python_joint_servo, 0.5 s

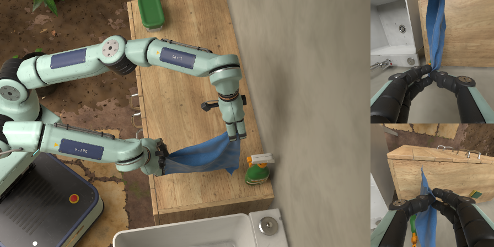R joints -55 67 -32 61 -123 -66 84, 592 329 1027, 4 44 -90, -71 64 29, 0, tips 0 -6 173, 15 9 176, -15 8 176. L joints 31 53 67 32 -107 115 -89, 761 500 1163, 27 -3 -96, -68 70 -21, 0, tips 0 6 173, 15 -10 176, -15 -10 177. Torso joints 528. Camera 1002 -119 2509, -25 36 -90, 81 59 1
right.servo_j([-0.965, 1.163, -0.551, 1.059, -2.141, -1.159, 1.458])
right.gripper.move(0.000)
right.move_thumb(0.000, -0.006, 0.173)
right.move_index(0.015, 0.009, 0.176)
right.move_middle(-0.015, 0.008, 0.176)
left.servo_j([0.537, 0.924, 1.170, 0.562, -1.874, 2.002, -1.549])
left.gripper.move(0.000)
left.move_thumb(0.000, 0.006, 0.173)
left.move_index(0.015, -0.010, 0.176)
left.move_middle(-0.015, -0.010, 0.177)
torso.move(0.528)

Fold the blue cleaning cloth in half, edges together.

right.servo_j([-1.007, 1.229, -0.532, 1.136, -2.116, -1.003, 1.367])
right.move_thumb(0.000, 0.014, 0.162)
right.move_index(0.015, -0.010, 0.167)
right.move_middle(-0.015, -0.009, 0.168)
left.servo_j([0.762, 0.951, 1.279, 0.832, -1.844, 1.883, -1.419])
left.move_thumb(0.000, -0.014, 0.162)
left.move_index(0.015, 0.009, 0.167)
left.move_middle(-0.015, 0.009, 0.167)
